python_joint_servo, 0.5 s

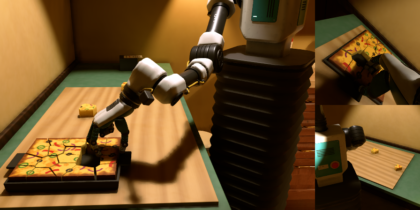R joints 44 -12 47 -39 -68 57, 655 -179 54, 2 0 -100, 74 -68 1, 45, tips 15 15 125, 24 76 126, 6 74 126, -10 43 56, -22 41 51. Torso joints 423. Base. Camera 1123 323 439, -75 -56 -36, -60 80 1
arm.servo_j([0.763, -0.209, 0.824, -0.679, -1.181, 0.991])
arm.gripper.move(0.045)
arm.move_thumb(0.015, 0.015, 0.125)
arm.move_index(0.024, 0.076, 0.126)
arm.move_middle(0.006, 0.074, 0.126)
arm.move_ring(-0.010, 0.043, 0.056)
arm.move_little(-0.022, 0.041, 0.051)
torso.move(0.423)
base.move(0.000, 0.000, 0.000)

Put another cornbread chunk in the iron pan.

arm.servo_j([0.763, -0.209, 0.823, -0.677, -1.181, 0.991])
arm.gripper.move(0.065)
arm.move_thumb(0.015, 0.007, 0.125)
arm.move_index(0.024, 0.087, 0.125)
arm.move_middle(0.007, 0.086, 0.126)
arm.move_ring(-0.010, 0.041, 0.061)
arm.move_little(-0.021, 0.039, 0.056)
